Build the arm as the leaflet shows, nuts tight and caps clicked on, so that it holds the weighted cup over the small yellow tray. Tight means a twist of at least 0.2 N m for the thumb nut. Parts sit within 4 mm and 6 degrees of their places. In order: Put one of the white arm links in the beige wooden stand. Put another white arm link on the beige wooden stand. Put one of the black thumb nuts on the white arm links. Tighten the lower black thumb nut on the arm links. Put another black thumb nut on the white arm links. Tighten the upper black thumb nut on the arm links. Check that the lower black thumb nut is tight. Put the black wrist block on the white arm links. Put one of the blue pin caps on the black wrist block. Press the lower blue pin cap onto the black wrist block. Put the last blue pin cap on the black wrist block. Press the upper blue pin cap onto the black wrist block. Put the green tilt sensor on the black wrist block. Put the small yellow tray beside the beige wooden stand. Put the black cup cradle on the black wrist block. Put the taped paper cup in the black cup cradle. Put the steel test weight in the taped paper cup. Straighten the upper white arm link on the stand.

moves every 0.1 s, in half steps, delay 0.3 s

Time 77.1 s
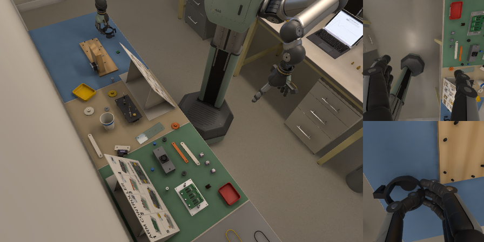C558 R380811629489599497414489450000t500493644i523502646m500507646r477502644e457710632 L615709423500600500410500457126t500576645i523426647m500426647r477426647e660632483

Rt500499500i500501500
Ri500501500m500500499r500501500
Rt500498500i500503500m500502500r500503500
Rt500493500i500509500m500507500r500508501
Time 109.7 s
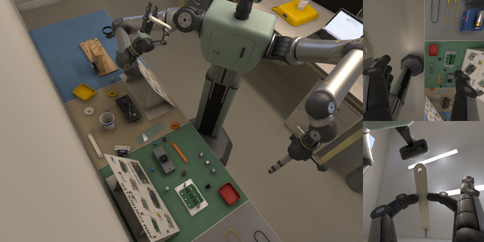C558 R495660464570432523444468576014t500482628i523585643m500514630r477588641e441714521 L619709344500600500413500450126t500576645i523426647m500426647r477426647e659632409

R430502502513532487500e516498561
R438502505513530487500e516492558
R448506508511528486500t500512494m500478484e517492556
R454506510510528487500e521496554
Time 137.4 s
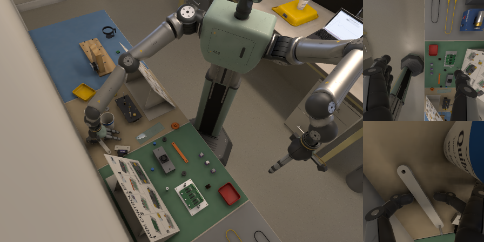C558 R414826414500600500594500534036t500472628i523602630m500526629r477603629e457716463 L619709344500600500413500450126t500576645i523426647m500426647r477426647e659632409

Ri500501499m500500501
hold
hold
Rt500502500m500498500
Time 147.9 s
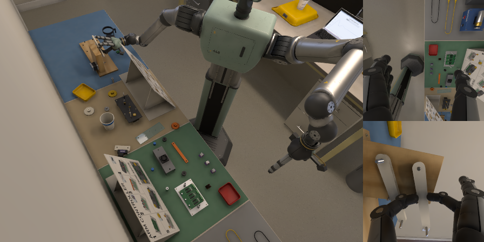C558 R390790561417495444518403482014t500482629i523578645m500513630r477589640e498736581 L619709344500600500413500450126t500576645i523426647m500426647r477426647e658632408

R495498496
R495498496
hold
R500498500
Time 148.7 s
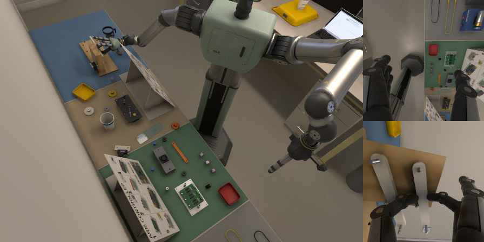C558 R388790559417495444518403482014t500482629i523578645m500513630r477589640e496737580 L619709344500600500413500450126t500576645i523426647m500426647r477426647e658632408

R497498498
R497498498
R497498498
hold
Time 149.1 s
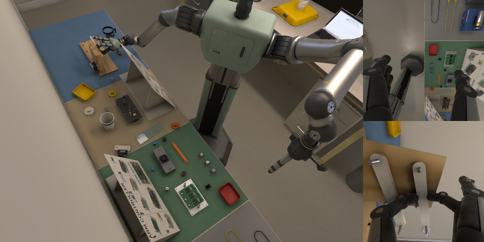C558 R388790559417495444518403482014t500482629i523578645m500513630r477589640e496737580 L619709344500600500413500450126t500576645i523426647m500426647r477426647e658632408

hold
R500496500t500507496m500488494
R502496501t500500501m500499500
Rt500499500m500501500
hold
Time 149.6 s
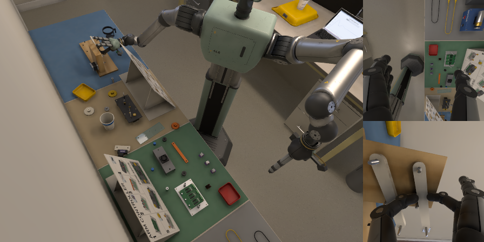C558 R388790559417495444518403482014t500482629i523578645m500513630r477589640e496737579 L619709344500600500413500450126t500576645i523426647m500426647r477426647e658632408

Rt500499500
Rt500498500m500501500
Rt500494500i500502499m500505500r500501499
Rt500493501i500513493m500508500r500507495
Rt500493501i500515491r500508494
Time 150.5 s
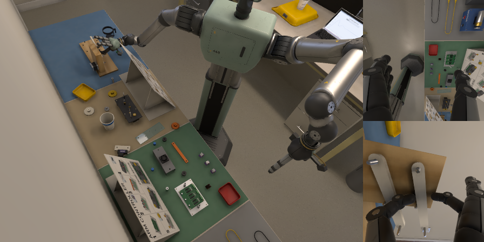C558 R388790559417495444518403482029t500475628i523590639m500522631r477594636e496736580 L619709344500600500413500450126t500576645i523426647m500426647r477426647e658632408

Ri500507494
hold
Ri500504496
hold
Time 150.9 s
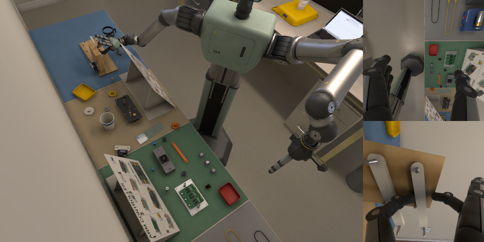C558 R388789559417495444518403482030t500474628i523598633m500522631r477602630e496736580 L619709344500600500413500450126t500576645i523426647m500426647r477426647e658632408

R511500509t500498502
R523496516e508496506
R534494521t500500501e514496511
R540494526t500503499
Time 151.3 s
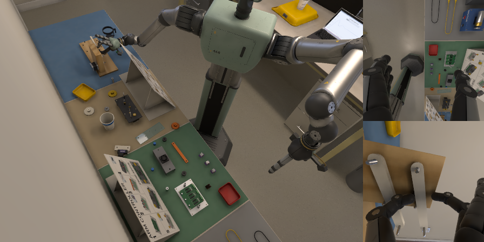C558 R388789559417495444518403482030t500474628i523602629m500522631r477602630e496736580 L619709344500600500413500450126t500576645i523426647m500426647r477426647e658632408

R558496537
R572498548t500503499
R569500545
R553498536
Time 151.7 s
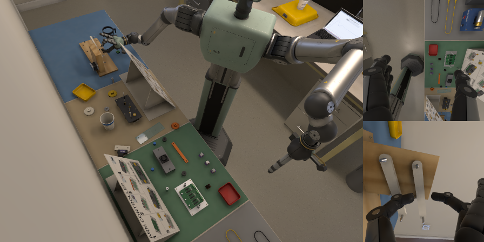C558 R395789564417495444518403482031t500474630i523602629m500522630r477602630e499734582 L619709344500600500413500450126t500576645i523426647m500426647r477426647e658632408

R530498520
R511500509
hold
hold
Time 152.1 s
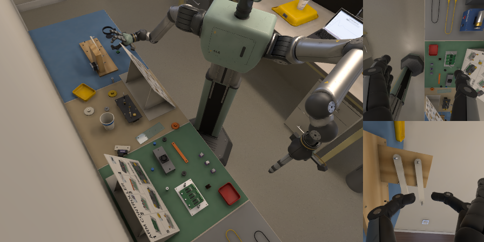C558 R408789572417495444518403482029t500476629i523602629m500522630r477602630e508733586 L619709344500600500413499450126t500576645i523426647m500426647r477426647e658632408

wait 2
Rt500499501i500499501m500501501
Rt500491510i500494506m500510509r500494505
Rt500475516i500484511m500528516r500485511
Rt500457515i500476515m500542515r500478514
Rt500458508i500477513m500537508r500478513
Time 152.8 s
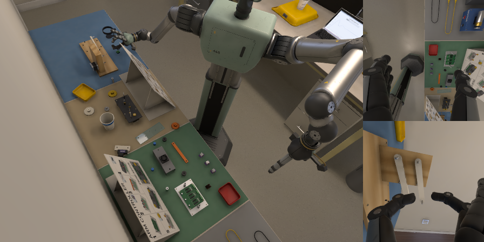C558 R408789573417495444518403482029t500476629i523602629m500522631r477602630e509734586 L619709344500600500413500450126t500576645i523426647m500426647r477426647e658632408

Rr500484508
Rt500484498m500511499
Rm500507498
Rm500504499
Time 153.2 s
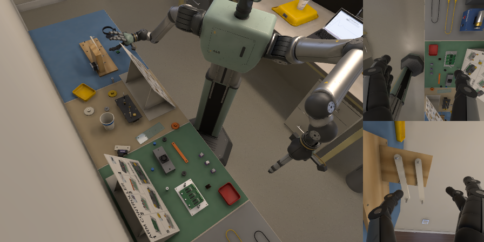C558 R408789573417495444518403482090t500447646i523585641m500555648r477586641e509734585 L619709344500600500413500450126t500576645i523426647m500426647r477426647e658632408

R494480501502496507500t500503499i500496500m500498499r500497500
R478436499504488521500t500507500i500493500m500493500r500493500
R464402495508482532500t500510500i500491500m500490500r500491500
R460398489510480533500t500510500i500490500m500490500r500490500
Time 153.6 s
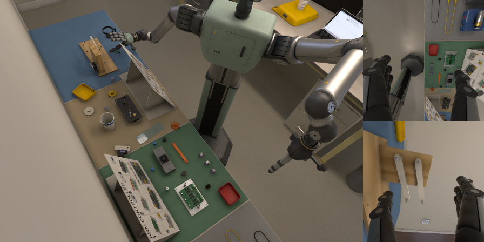C558 R408789573417495444518403482126t500425645i523575647m500573647r477574647e509734586 L619709344500600500413500450126t500576645i523426647m500426647r477426647e658632408

R459406484510480530500t500509500i500490500m500490500r500490500
R462420481510482526500t500508500i500489500m500489500r500489500e449500484
R459426471511482521500t500506500i500489500m500489500r500489500e445494483
R449424455514478521500t500506500i500489500m500488500r500489500
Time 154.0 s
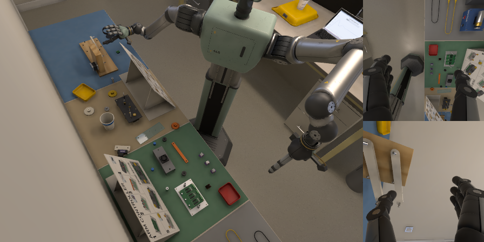C558 R402772571426483435538410480111t500434645i523564647m500563647r477564647e504733584 L619709344500600500413500450126t500576645i523426647m500426647r477426647e658632408

R439424438518474519500t500506500i500489500m500488500r500489500
R437438421520474513500t500507499i500489500m500488500r500489500
R438450407521474506500t500508499i500489500m500488500r500489500
R443470400520474500500t500509500i500489500m500488500r500489500
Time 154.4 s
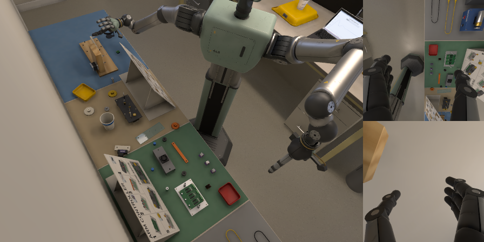C558 R392755564441479422556420479090t500442646i523551647m500550647r477551647e491732581 L619709344500600499413500450126t500576645i523426647m500426647r477426647e658632408

R451482394519474495500t500510500i500488500m500488500r500488500
R460494391519476489500t500511500i500488500m500495500r500488500
R467504386517476485500t500510500i500495500m500495500r500495500e435466457
R475512388515476484500t500510500i500495500m500497500r500495500
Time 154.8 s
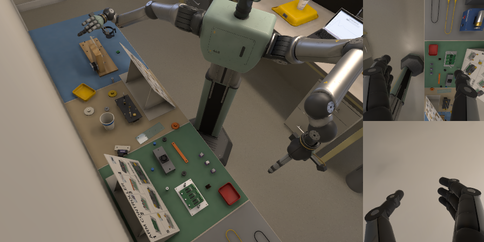C558 R378745544459489410565427480069t500450645i523539647m500536647r477539647e475723576 L619709344500600500413500450126t500576645i523426647m500426647r477426647e658632408

R484518384515476481500t500511500
R495522382513476480500t500505500i500498500r500498500
R503524384510476480500t500508499i500495499m500495499r500495499
R512526386509476482500t500502500i500500499m500499500r500499500
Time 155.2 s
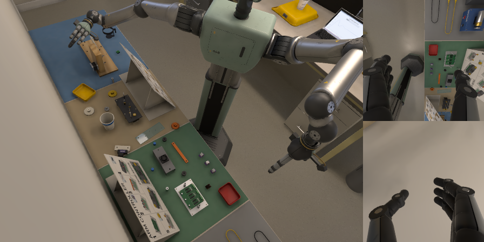C558 R371746523474501404562423482052t500459645i523529647m500529647r477530647e461716567 L619709344500600500413500450126t500576645i523426647m500426647r477426647e658632408

R522528386509478482500t500505500
R530528389508478483500t500503500i500502500m500502500r500502500
R539528394507478485500
R547528397503480487500
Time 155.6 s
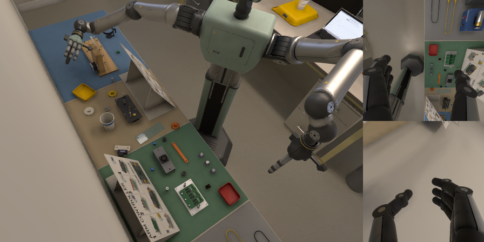C558 R371752494496513401552416487039t500468645i523525646m500525646r477525647e453713557 L619709344500600499413500450126t500576645i523426647m500426647r477426647e659632408

R554528397503480490500
R560528402503480492500
R568526406502480494500
R577526410501482498500
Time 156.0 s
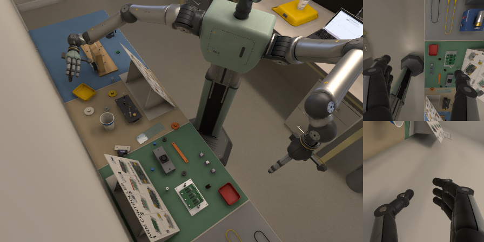C558 R379760469514515402543410492039t500471645i523527646m500527646r477527647e448713548 L619709344500600500413500450126t500576645i523426647m500426647r477426647e659632408

R580524415500482503500
R585526419500482503500
R589524424501482506500
R593526428500482510500
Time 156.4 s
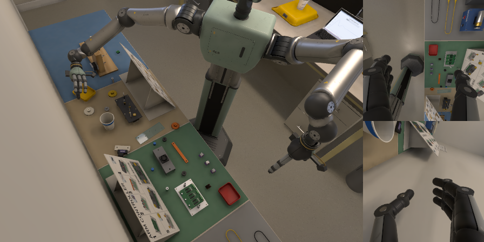C558 R393766448529515406540408498039t500471645i523527646m500527646r477527647e445713541 L619709344500600500413500450126t500576645i523426647m500426647r477426647e659632408

R597524430500482513500
R600524436502482514500
R600524438504480518500
R602524443503480520500
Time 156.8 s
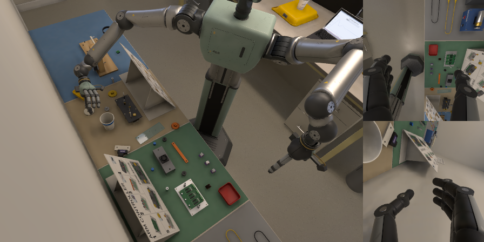C558 R412772431541516410544410504039t500471645i523527646m500527646r477527647e443714536 L619709344500600500413500450126t500576645i523426647m500426647r477426647e659632408

R604522444503480522500
R606524448504480524500
R607524449505478526500
R609526450505478526500
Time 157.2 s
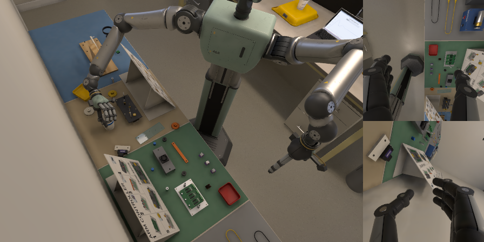C558 R434778416551523417554416510039t500471645i523527646m500527646r477527647e442714530 L619709344500600500413500450126t500576645i523426647m500426647r477426647e659632409

R609526450505476529500
R609526453507476533500e499510439
R611524454509474535500e502508431
R613526455510474536500
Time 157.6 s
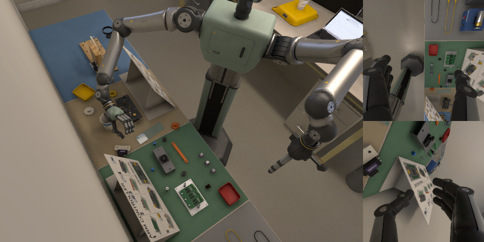C558 R457785405558535427566427518039t500471645i523527646m500527646r477527647e441716522 L619709344500600500413500450126t500576645i523426647m500426647r477426647e659632409

R610528456509472537500
R610526456511470541500
R611526454514468544500
R614526454516466548500
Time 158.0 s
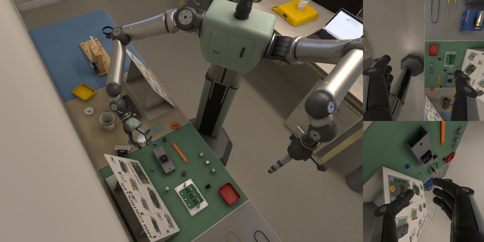C558 R481791395560554441578445528039t500471645i523527646m500527646r477527647e442719508 L619709344500600499413500450126t500576645i523426647m500426647r477426647e659632409

R612526453517464551500
R609524450518462552500e591480330
R606522451520462553500e618464324
R590518456518464552500e637464345
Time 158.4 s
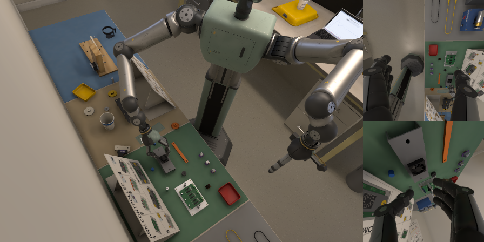C558 R502798386553574458583465542039t500471645i523527646m500527646r477527647e449722483 L619709344500600499413500450126t500576645i523426647m500426647r477426647e659632409

R580518458516466548500
R562524469514474538500
R534532486509486522500
R508532499
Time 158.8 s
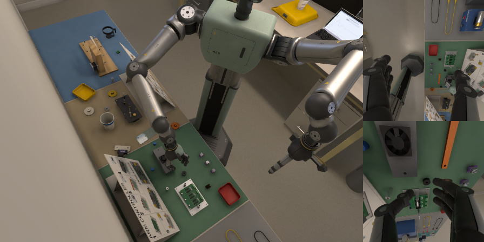C558 R526804375525595483575492565039t500471645i523527646m500527646r477527647e471716449 L619709344500600500413500450126t500576645i523426647m500426647r477426647e659632409

R496518505499500502500
R496504505
hold
hold
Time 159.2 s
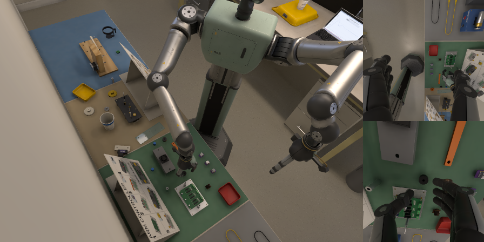C558 R534811370508599492567500574039t500471645i523527646m500527646r477527647e492714436 L620709344499600500413499450126t500576645i523426647m500426647r477426647e659632409

R504506505
R500514510
R497522510
R497528508
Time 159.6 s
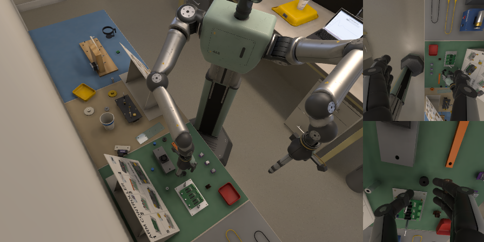C558 R533812370508599492567501574039t500471645i523527646m500527646r477527647e492715436 L619709344500600500413500450126t500576645i523426647m500426647r477426647e659632409

R498528506
R499524504
R499520504
R500514503
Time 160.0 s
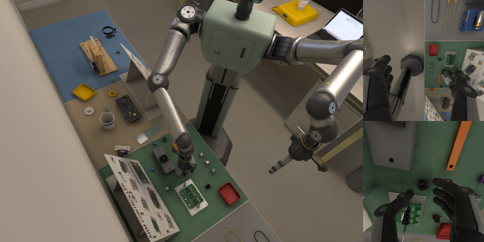C558 R534815371508599492567501574039t500471645i523527646m500527646r477527647e493717437 L619709344500600500413499450126t500576645i523426647m500426647r477426647e659632409

hold
Ri500500501
hold
hold
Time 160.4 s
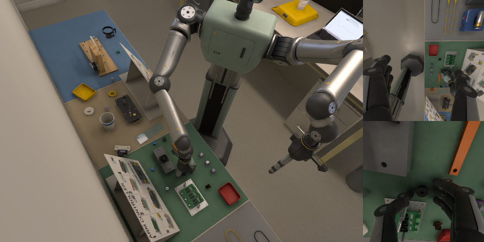C558 R534821372508599492567501574039t500471645i523527646m500527646r477527647e494720437 L619709344500600500413499450126t500576645i523426647m500426647r477426647e659632409

Rt500504500i500498501m500497500r500496500
Rt500507500i500495501m500493500r500493500
Rt500510500i500491501m500490500r500490500
Rt500512500i500489501m500489500r500489500
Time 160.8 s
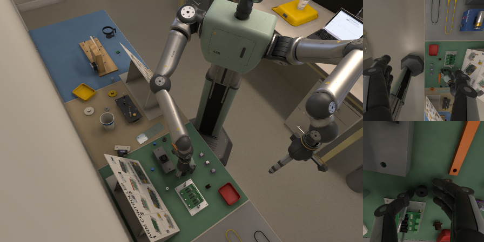C558 R534821372508599492567500574039t500471645i523527646m500527646r477527647e495720437 L619709344500600500413499450126t500576645i523426647m500426647r477426647e659632409

Rt500505500i500488500m500495500r500495500
Rt500501500i500492500m500499500r500495500
Ri500493499m500500499r500497500
Rt500502499i500496499m500498499r500500499
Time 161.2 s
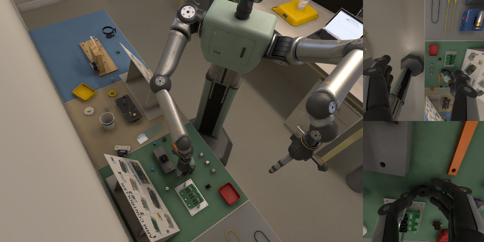C558 R534820372508599493567500574022t500479645i523524647m500519647r477518647e495719437 L619709344500600500413499450126t500576645i523426647m500426647r477426647e659632409

Rt500507498m500496499r500498499
Rt500512496i500494498m500493498r500496498
Rt500514495i500493498m500491498r500494498
Rm500490497
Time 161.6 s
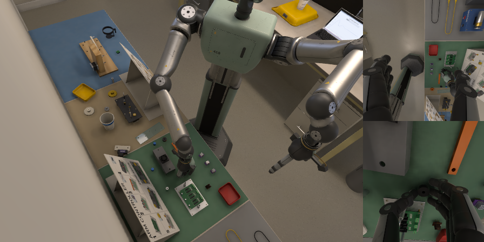C558 R534821372508599493567500574022t500480645i523519647m500519647r477514647e495719437 L619709344500600500413499450126t500576645i523426647m500426647r477426647e659632409

Ri500497500m500487497
Rt500509497i500497500
Rm500486496
hold
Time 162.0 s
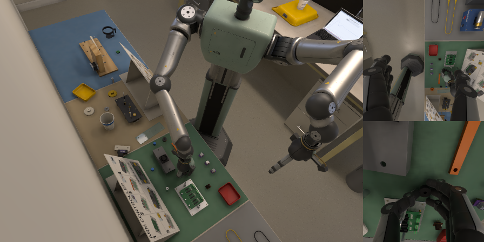C558 R534821371508599492567500574019t500485644i523513645m500521647r477510644e495720437 L619709344500600500413499450126t500576645i523426647m500426647r477426647e659632409

hold
R499484504
R498462506500502497500
R490438513499506492500
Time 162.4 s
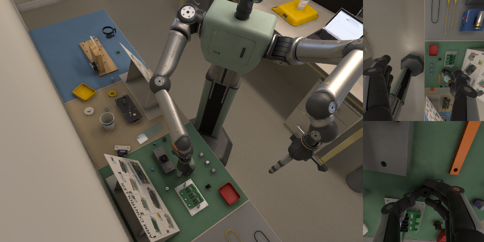C558 R534821371508599492567501574019t500485644i523511645m500521647r477509644e495720437 L619709344500600500413499450126t500576645i523426647m500426647r477426647e659632409

R478428526497514480500
R460438545495526464500
R444454563493536450500
R429460569492542438500e367546653
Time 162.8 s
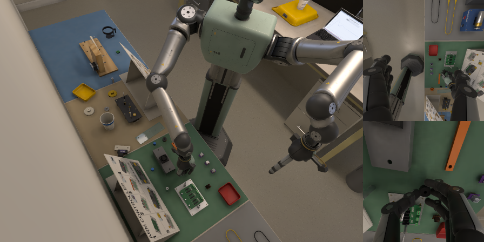C558 R533814372511599491569499573019t500485644i523510645m500521647r477509644e489717438 L619709344500600500413499450126t500576645i523426647m500426647r477426647e659632409

R413454570494546432500m500485495r500499500e386544675
R400450567497546432500
R397448562499544436500
R399450556500540442500
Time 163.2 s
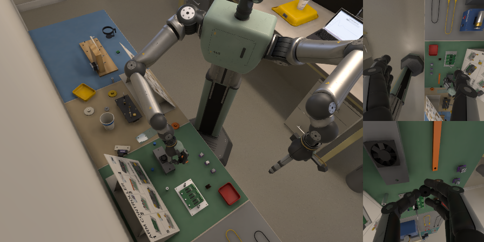C558 R523802383540590480580477555019t500485644i523510645m500521647r477509644e461721462 L619709344500600500413499450126t500576645i523426647m500426647r477426647e659632409

R397454552501538443500
R392456548503536447500
R391458547503532450500
R391460547505532454500
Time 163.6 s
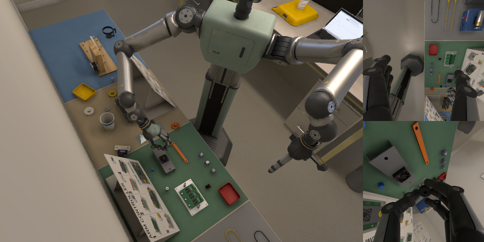C558 R505792395564568464577444531019t500485644i523510645m500521647r477508644e445724497 L619709344500600500413499450126t500576645i523426647m500426647r477426647e659632409

R391464547506530456500
R388464547507530458500
R389466549508530460500
R391470550508528463500
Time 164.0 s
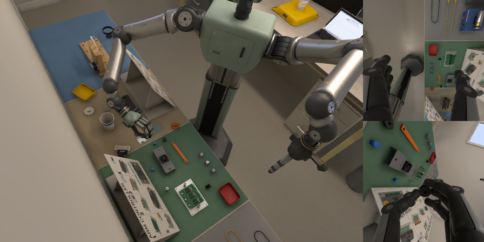C558 R482782404574542447556418512019t500485644i523510645m500521647r477508644e442720516 L619709344500600500413499450126t500576645i523426647m500426647r477426647e659632409

R390472551510528465500
R391472553510528467500
R394474555509526469500
R396476559509526472500
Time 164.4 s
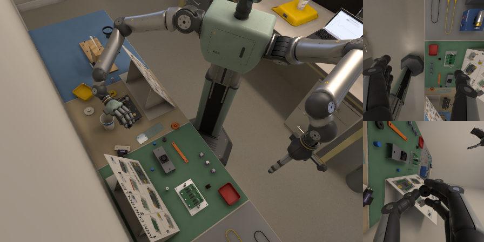C558 R458774414570525433530405496019t500485644i523510645m500521647r477508644e442716528 L619709344500600500413500450126t500576645i523426647m500426647r477426647e659632409

R397478562510526475500
R400478567508528476500
R406480569509528479500m500484494
R411482576509526482500
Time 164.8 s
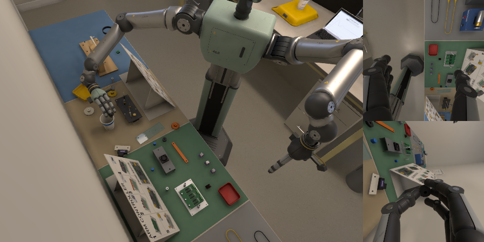C558 R431768426559514420502401484019t500485644i523510645m500521647r477508644e444715535 L619709344500600500413500450126t500576645i523426647m500426647r477426647e659632409

R415480578507526485500
R420482585505526486500
R425484591504528488500
R434484596502528491500
